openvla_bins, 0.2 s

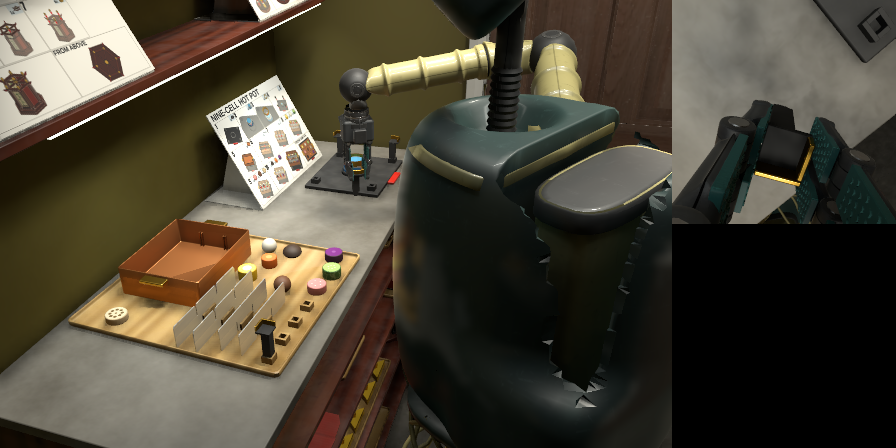R 58 -144 1744, 3 89 46, 99 -11 13, 29. Base. Camera 828, -3 -88 -47

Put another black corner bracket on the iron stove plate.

142 113 159 129 164 149 44 128 128 128
